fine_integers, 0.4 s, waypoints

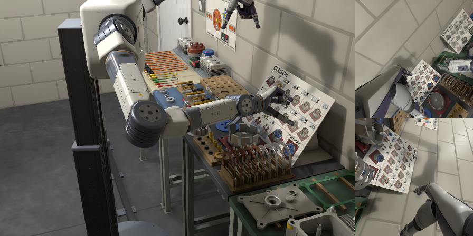R 632 -237 1149, 91 -4 -41, 13 97 20, 96, tips 15 -12 123, 23 106 124, 6 106 125, -10 40 66, -21 39 60. L 483 -58 1393, 0 0 -100, -100 0 0, 72, tips 15 12 123, 16 -105 124, 6 -44 74, -10 -40 66, -22 -39 60. Base. Camera 291 -1412 1746, -2 89 -46, 100 1 -2
63241,-23664,114858,2607,19811,1169,9600,1508,-1229,12299,2323,10556,12428,591,10616,12531,-1019,3983,6595,-2109,3871,6006,48281,-5761,139270,22232,-22194,6,7188,1510,1230,12299,1555,-10548,12381,638,-4368,7425,-1000,-3978,6607,-2151,-3899,6016,0,0,0

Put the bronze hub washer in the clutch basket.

60816,-24318,107398,9767,25272,2944,9600,1493,-1192,12310,2326,10561,12426,594,10618,12530,-1031,3989,6575,-2072,3872,6000,48257,-5749,139290,22225,-22191,11,7183,1500,1196,12309,1546,-10561,12397,666,-4332,7389,-1002,-3983,6632,-2125,-3910,6014,-2,0,0
